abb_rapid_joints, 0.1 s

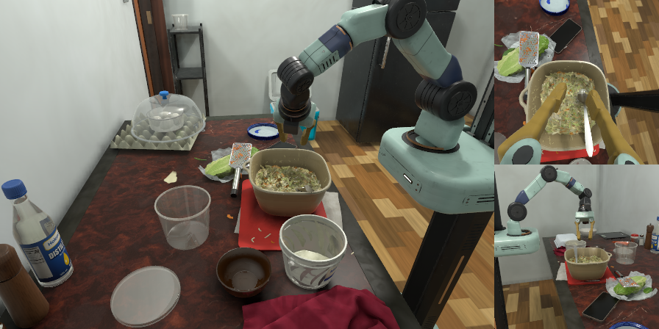R joints -5 36 90 -34 72 -46, 353 -95 947, -17 -54 -82, -92 38 -5, 34. Torso joints 708. Camera 534 583 1281, -8 -85 -51, -100 10 -1
MoveAbsJ [-4.6,36.0,90.5,-33.7,71.7,-46.1], vmax, fine, tool0;
g_MoveTo 34.0;
Set_torso [707.8];

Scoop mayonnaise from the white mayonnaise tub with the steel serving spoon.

MoveAbsJ [-2.1,38.0,85.0,-27.9,75.3,-44.2], vmax, fine, tool0;
